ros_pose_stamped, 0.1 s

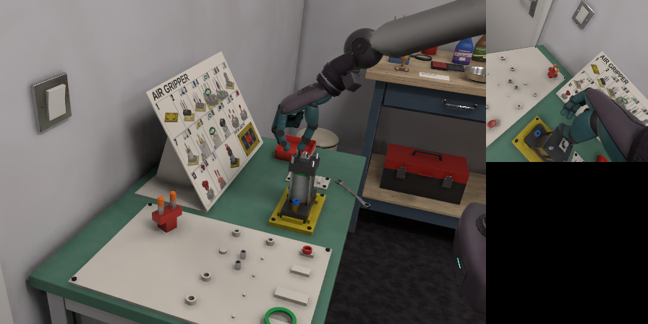R 513 4 183, -1 0 -100, 97 24 -1, 14, tips 15 32 124, 24 61 125, 6 61 126, -10 40 66, -21 39 60. Base. Camera 344 881 588, 27 -85 -46, -94 -33 6
pose: {position: {x: 0.5129, y: 0.0041, z: 0.1830}, orientation: {x: -0.615, y: -0.788, z: 0.003, w: 0.004}}
gripper: {position: 0.0140}
thumb: {thumb_x: 0.0152, thumb_y: 0.0324, thumb_z: 0.1243}
index: {index_x: 0.0235, index_y: 0.0612, index_z: 0.1252}
middle: {middle_x: 0.0061, middle_y: 0.0615, middle_z: 0.1255}
ring: {ring_x: -0.0097, ring_y: 0.0404, ring_z: 0.0660}
little: {little_x: -0.0211, little_y: 0.0392, little_z: 0.0595}
base: {forward: 0.0000, left: 0.0000, turn_left: 0.000}

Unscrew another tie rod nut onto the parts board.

pose: {position: {x: 0.5129, y: -0.0028, z: 0.1822}, orientation: {x: -0.746, y: -0.666, z: 0.000, w: -0.001}}
gripper: {position: 0.0143}
thumb: {thumb_x: 0.0153, thumb_y: 0.0321, thumb_z: 0.1244}
index: {index_x: 0.0236, index_y: 0.0613, index_z: 0.1250}
middle: {middle_x: 0.0061, middle_y: 0.0617, middle_z: 0.1256}
ring: {ring_x: -0.0099, ring_y: 0.0406, ring_z: 0.0656}
little: {little_x: -0.0216, little_y: 0.0392, little_z: 0.0589}
base: {forward: 0.0000, left: -0.0001, turn_left: 0.000}
